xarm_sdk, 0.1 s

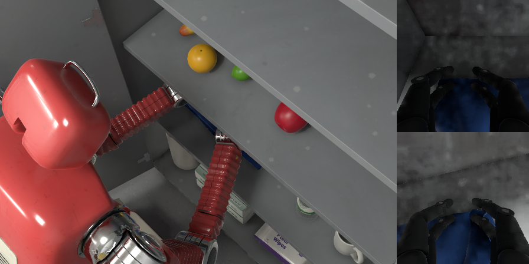R 721 -72 447, 77 0 -64, -13 -98 -14, 34, tips 18 -25 147, 18 25 147, -18 23 147, -18 -25 147. L 718 134 442, 77 -2 -64, -3 -100 -1, 34, tips 18 25 146, 18 -25 147, -18 -25 147, -18 25 147. Camera 30 -637 2071, 27 38 -88, 72 -69 -8
right.set_servo_cartesian([721.0, -71.9, 446.5, -167.2, -49.1, -17.0])
right.set_gripper_position(227)
right.move_thumb(18.3, -25.1, 146.6)
right.move_index(18.4, 24.7, 146.5)
right.move_middle(-18.4, 23.2, 146.8)
right.move_ring(-18.4, -24.7, 147.2)
left.set_servo_cartesian([717.7, 133.6, 441.9, -179.5, -50.1, -2.3])
left.set_gripper_position(231)
left.move_thumb(18.4, 25.2, 146.1)
left.move_index(18.4, -25.0, 146.5)
left.move_middle(-18.4, -24.8, 146.9)
left.move_ring(-18.4, 24.9, 146.7)

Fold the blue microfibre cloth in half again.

right.set_servo_cartesian([721.6, -82.0, 443.3, -167.2, -49.0, -17.2])
right.move_thumb(18.2, -25.2, 146.5)
right.move_middle(-18.4, 26.9, 147.8)
right.move_ring(-18.4, -24.8, 146.2)
left.set_servo_cartesian([717.6, 133.8, 438.5, -179.5, -49.9, -2.3])
left.set_gripper_position(232)
left.move_thumb(18.4, 25.3, 146.1)
left.move_index(18.4, -24.6, 146.5)
left.move_middle(-18.4, -24.4, 147.2)
left.move_ring(-18.4, 25.2, 146.3)
